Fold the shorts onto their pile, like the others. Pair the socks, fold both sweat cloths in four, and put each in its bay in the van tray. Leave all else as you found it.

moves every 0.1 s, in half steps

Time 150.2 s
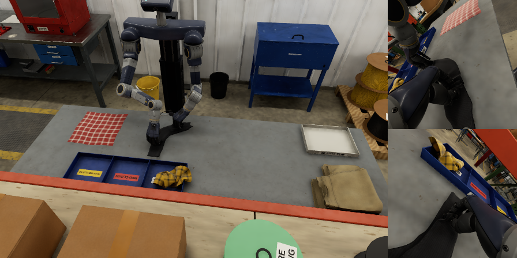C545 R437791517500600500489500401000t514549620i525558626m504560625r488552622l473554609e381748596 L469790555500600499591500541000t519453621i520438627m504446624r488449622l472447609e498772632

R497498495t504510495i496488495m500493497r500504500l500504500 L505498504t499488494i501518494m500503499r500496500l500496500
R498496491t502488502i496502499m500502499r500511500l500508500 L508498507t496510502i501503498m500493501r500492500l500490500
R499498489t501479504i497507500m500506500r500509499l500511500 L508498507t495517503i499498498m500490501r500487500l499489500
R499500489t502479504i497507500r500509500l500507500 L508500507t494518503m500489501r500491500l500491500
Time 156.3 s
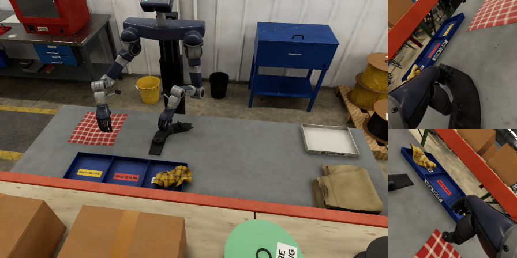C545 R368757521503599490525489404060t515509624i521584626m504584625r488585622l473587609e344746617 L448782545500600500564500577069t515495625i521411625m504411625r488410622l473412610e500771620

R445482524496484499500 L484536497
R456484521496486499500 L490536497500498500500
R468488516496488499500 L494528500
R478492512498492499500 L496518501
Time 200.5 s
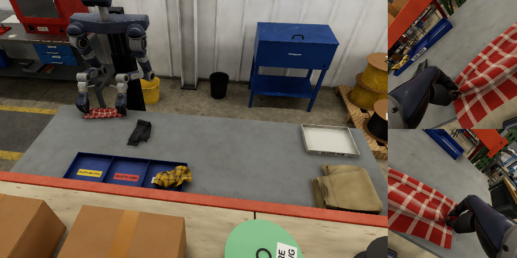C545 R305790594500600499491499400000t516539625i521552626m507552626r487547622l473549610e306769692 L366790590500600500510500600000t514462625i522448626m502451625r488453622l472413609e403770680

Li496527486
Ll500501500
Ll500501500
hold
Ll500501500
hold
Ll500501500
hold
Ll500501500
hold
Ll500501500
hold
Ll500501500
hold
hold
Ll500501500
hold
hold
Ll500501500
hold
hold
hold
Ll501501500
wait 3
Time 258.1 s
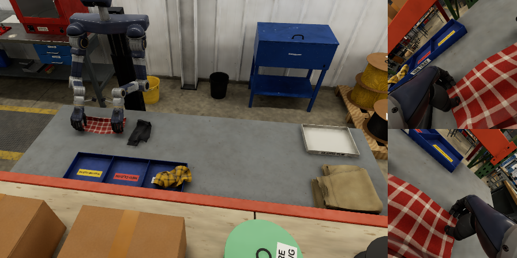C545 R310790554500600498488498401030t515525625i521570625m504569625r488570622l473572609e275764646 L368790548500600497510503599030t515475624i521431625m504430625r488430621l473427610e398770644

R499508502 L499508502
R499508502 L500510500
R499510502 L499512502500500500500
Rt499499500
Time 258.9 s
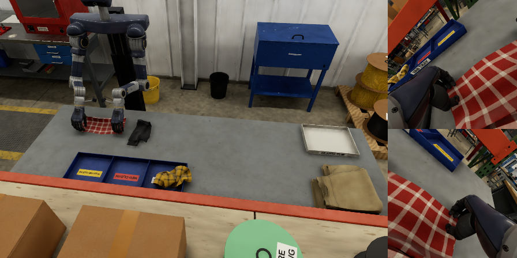C545 R310792554500600498488498401019t515532623i521566625m504567625r488566622l473568609e275764646 L368791549500600496510504599024t515472623i521433625m504433625r488434621l473432609e398770644

R500504500t502514496i500492498 L499506502t500501501i500500501m500500501r500499500l500499500
R499504502t500504499i500497499r500497500l500497500 Lt501496500i500502500m500501500r500504500l500504500
R499504502t499495503i500501501m500499501r500497500l500497500 Lt501492498i500505498m500503499r500504500l500504500
R501504502t499492503i500503501m500500501r500497500 L501508502t501494499i500504499
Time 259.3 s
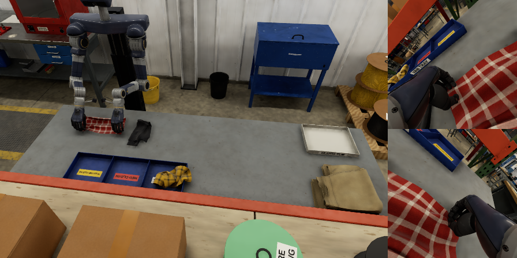C545 R310792554500600497488497401002t516544620i521559623m504562623r488562622l473564609e275764647 L368792548500600496510504599017t515467623i521436625m504434625r488437621l472435609e398770644

R501506502t499492503r500498500l500498500 Lt501498500i500502500
Rt499493502i500503501m500501501r500498500l500498500 Lt500503501i500499500r500501500l500501500
R499508502t499493503i500504502 L501506502i500499501m500500501r500501500l500502500
L501508502t500504502r500502500
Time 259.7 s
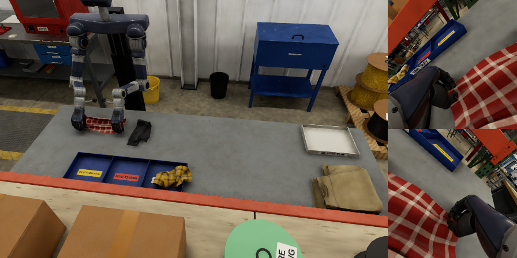C545 R310792554500600497488497401006t516540622i521560624m504562624r488560622l473561609e275764647 L368792548500600495510505599012t515464622i521438625m504436625r488440621l472438609e398770644

Rt499493503 Lt500505502i500499501
Rm500501501r500499500l500499500 L501510502l500501500
Lt500504501m500501500r500501500l500501500
Rt499492502r500501500l500501500 Lt500505501r500499500l500499500
R501508504t499493502m500502501r500503500l500503500 Lm500499500r500497500l500497500
Rt499490502i500502501m500500501l500504500 Lt500500501i500502500m500501500r500501500l500501500
Rt499489503r500502500 L501508504t501495499i500504499m500502499
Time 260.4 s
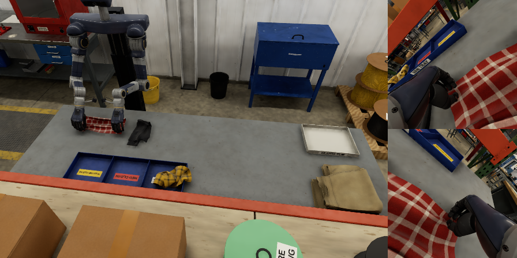C545 R310792554500600497488497401007t516539622i521560624m504562624r488561622l473563609e275764646 L368792548500600495510505599012t515465623i521438625m504437625r488440621l472438609e398770644

Rt498488503i501502501m500500501l500501500 Lt501489497i500507498m500504499
Rt499494503i501499501m500498501r500498500l500497500 Lt501487496i500508498m500504499
Rt500504499i500497499m500499499r500495500l500494500 Lt502483493i499510497m500505499r500501500l500501500
Rt502515495i499491497m500496498r500495500 L501508502m500504499
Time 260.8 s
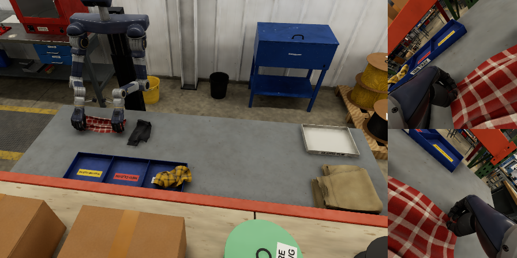C545 R310791554500600497488497401008t515537623i521560625m504560625r488561622l473563610e275764646 L368792548500600495510505599001t516458622i521443624m504441624r488442621l472440609e398770645

R499508504t502519492i499489496m500494498r500495500l500495500 Lt502487495i499508497r500502500l500502500
R499506502t501512495i500492497m500496499 L501510502t501490496i500507498r500502500
Rt501505498i500496499 Lt501493498i500506499m500501500r500502500l501502500
R501506502t501502500i500497500m500501501 Lt501495498i500504499
R501508502t501499501i500498500 Lt500497500i500503500m500500501r500501500
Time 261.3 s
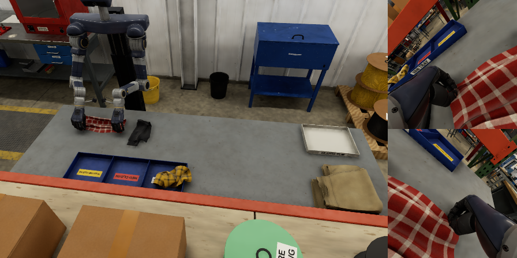C545 R310792554500600497488497401000t516547620i521556623m504555623r488555622l473557610e275764647 L368792548500600495510505599000t516458622i521443624m504443624r488445621l472443609e398770645

Rt500498501i500499500r500499500l500499500 Lt500499500i500502500r500501500l500501500
Rt500497501i500500501m500501501r500498500 L501508504t500501501i500501500m500499501
Rt500499501 Lt500499500i500502500m500501500r500501500l500501500
Rt501504499i500498500m500500501 L501510502t501494498i500505498r500501500l500501500
R501510502t501511496i499495498m500498499l500499500 Lt501487495i500508497m500504499
Rt503523488i499488494m500494497r500499500l500498500 Lt503475488i499515494m501507497r500501500l500501500
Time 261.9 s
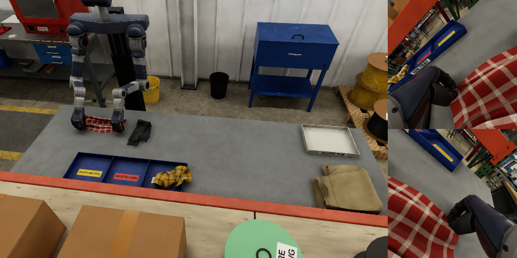C545 R310792554500600497488497401000t515545622i521554624m504555624r488553622l473556610e275764647 L368792548500600495510505599000t516458622i521444625m504443624r488446621l472445609e398770645

R501508502t505531481i499482491m500491496 Lt505466481i498520491m501509496
R501508504 Lt505466480
Li497521491m500509496r500501500l500501500
R500500500500500500500t502491505i501501502m501501502r500496500l500496500 L500500500500500500500
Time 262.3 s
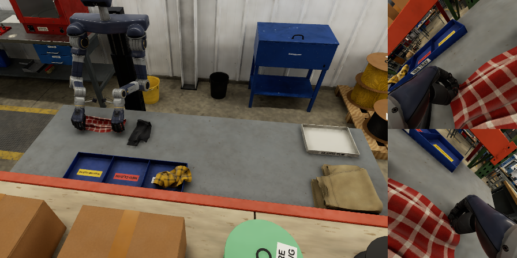C545 R311792554500600497489497401000t513550619i519555624m503553623r488552622l473554610e275764647 L368792548499600495510505599000t518454621i526444625m505445624r488447621l472445609e398770645

Rt502493505i502499501m501499502r500495500l500495500 Lt503469481m500509496r500502500l500502500
Rt501495504i501497501m500498502 Lt505469481i499525489m500509496
Rt501501501i501496500m500496500
Rt501503501i500495500m500495500 Lt506468480m501509496r500501500
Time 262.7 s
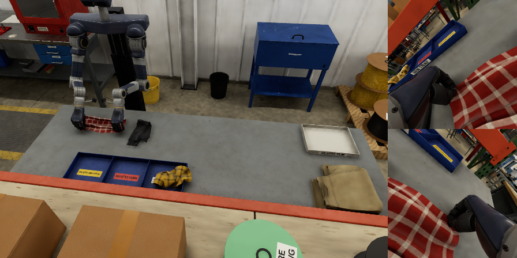C545 R310791553500600496488496401000t514544624i521554626m504551625r488547622l473549610e275764646 L368791548500600495510505599000t515454621i519442626m503446624r488449621l472447609e398770645

Ri500494499m500495500 Li500526488l500501500
Rt501506498m500498499
R501508504t503524490i498483493m501491496 L499506502
Rt506539479i497476488m502487493 L499508502m501510495
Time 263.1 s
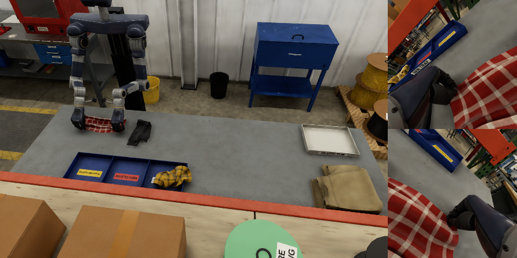C545 R310791554500600497489497401000t514546625i522552626m504549626r488547622l473549610e275764646 L368791548500600495510505599000t516454622i521442626m504446624r488450621l472448609e398770645

Rt507543474i496473486m502486492
R499508502m502487493 L499510504
Rt508539476
R501510502
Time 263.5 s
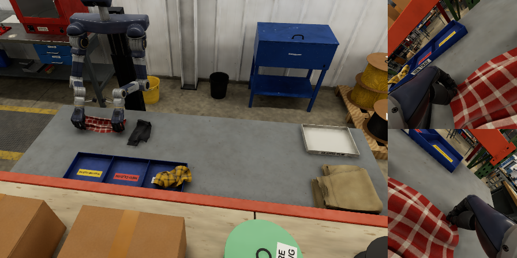C545 R310791554500600496488496401000t514552623i523550626m503547625r488547622l473549610e275764647 L368792548499600494510506599000t516454622i521442626m504446624r488450621l472448609e398770645

hold
L499510502
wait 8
R501508502
hold
R501510502
hold
hold
hold
hold
hold
hold
hold
R501504502 L499504504504500499500
R501496502504498499500 L499498504
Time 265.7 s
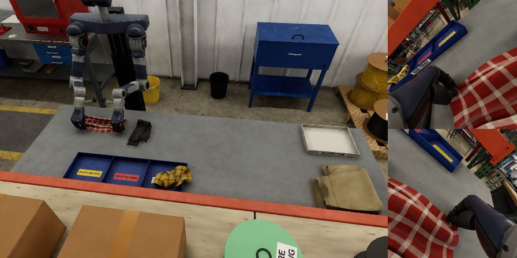C545 R310791554500600496488496401000t514552623i523550626m503548625r488547622l473549610e275764646 L368791548500600495510505599000t516454622i521442626m504446624r488450621l472448609e398770644

R503488503 L499490502506500500500
R503478505502498501500 L499480504506500500500
R502472507502498501500 L499474504504500499500
R502474507 L500474506
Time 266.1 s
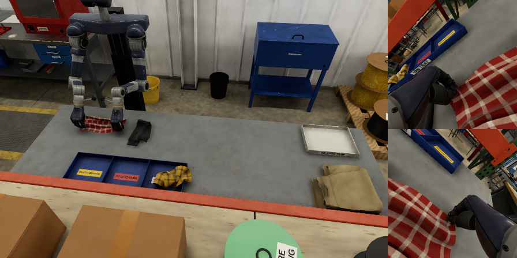C545 R311788554500600499490499401000t514552623i523550626m503548626r488547622l473549610e275763644 L368789548500600499510501600000t517454622i521442626m504446624r488450621l472448609e397769641

R500476506 L502476507
R500476506 L502476507
R502476509 L501476511
R501478511t501493502i498500500m501503500r500504500l500502500 L500478513
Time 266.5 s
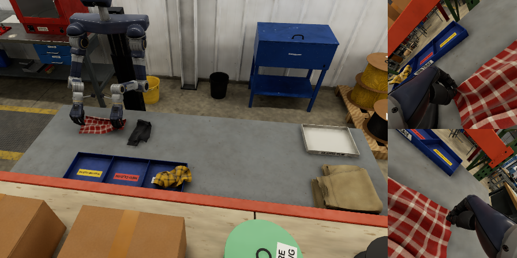C545 R311782556500600499490499400000t514552623i523550626m503548626r488547622l473549610e274762643 L368783550500600499510501600000t517454621i521442626m504446624r488450621l472448609e397769640

R500478513t501491502l500504500 L501480511
R500482513r500503500 L501482511
R502488509i499497499 L502486509
R500492506t502503498i499493497m500500499 L502490507
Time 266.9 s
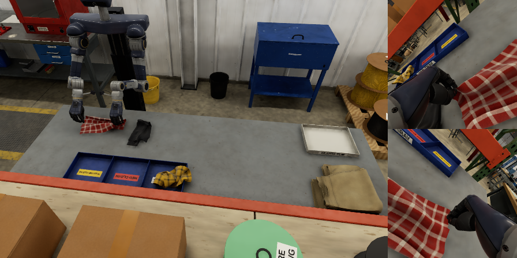C545 R311779558500600499490499400000t514547624i521553627m504549625r488551622l473553610e274762643 L369779552500600499510501600000t517454621i521442626m504446624r488450621l472448609e397769640

Rt502509496i499490496m500498498 L501494504
Rt503518492i498485494m500496498
R501498502t505528484i497479490m501492496
Rt505523488i498482492m501494497
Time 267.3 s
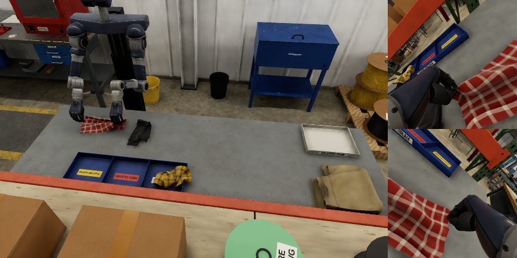C545 R311778558500600499490499400000t514550622i522552626m504549625r488551622l473553610e274762643 L369778552500600499510501600000t517454621i521442626m504446624r488450621l472448609e397769640

Rt504514493i498487494m501496497
Rt504517492i498486494m500495497
Rt505520490i500483493m501494497
Rt505523487i499480491m501492496
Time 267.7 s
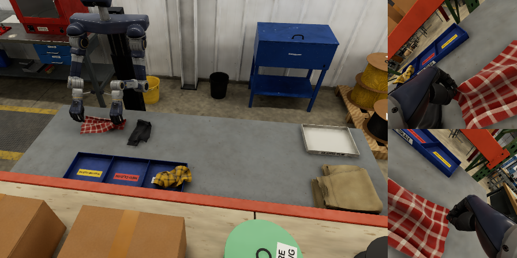C545 R311778558500600499490499400000t515551622i525550625m504550625r488551622l473553610e274762643 L369779552500600499510501600000t517454621i521442626m504446624r488450621l472448609e397769640

Rt504519490i497484493m501494497
Rt503517491i495489495
Rt504518490i497487494m501493496
Rt504517491
Rt504518490
Rt504521488i496485493m500492496
hold
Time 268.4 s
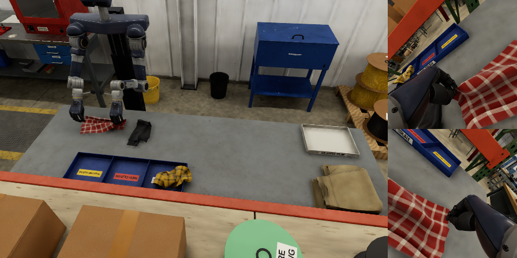C545 R311778558500600499490499400000t515553621i523549625m504550625r488551622l473553610e274762643 L369779552500600499510501600000t517454621i521442626m504446624r488450621l472448609e397769640

hold
Rt505518490i500486493m502492496
Rt506517491i500486494
Rt507520489i501485493m502491496
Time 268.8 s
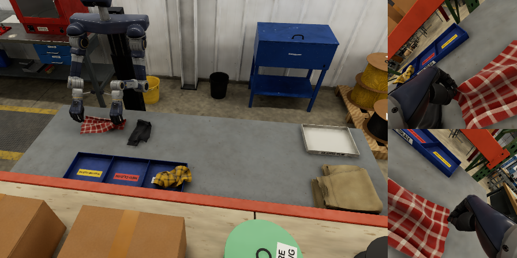C545 R311778558500600499490499400000t512552621i520548625m504552625r488551622l473553610e274762643 L369779552500600499510501600000t517454621i521442626m504446624r488450621l472448609e397769640

Rt507526485i499483492m501489495
Rt505522487i496486492m501490495
Rt505518490i498487494m501492496
Rt504516491i497488494
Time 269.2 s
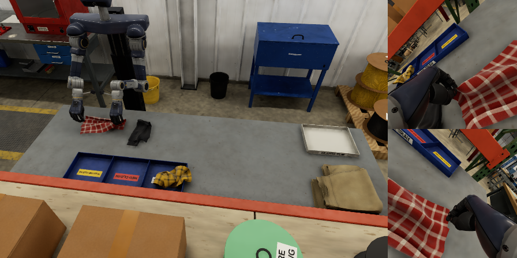C545 R311778558500600499490499400000t514554621i522548624m504551625r488551622l473553610e274762643 L369779552500600499510501600000t517454621i521442626m504446624r488450621l472448609e397769640

Rt505521487i498485492m501490495
Rt506518490i499486494m502491496
Rt505520488i498486493m502490495
Rt505519489m502491495
Rt505513493i498489495m502493496
Rt506515492i499488494m503492496
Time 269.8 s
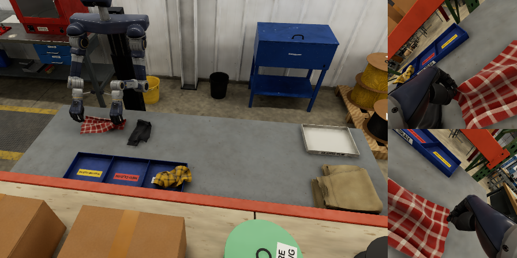C545 R311778558500600499490499400000t513555620i520548625m502552625r488551622l473553610e274762643 L369779552500600499510501600000t517454621i521442626m504446624r488450621l472448609e397769640

Rt506517490i499486493m503491495
Rt506520488i498485492m502490495
Rt505523485i496485492m501489494
Rt506524484i497483491m501488494
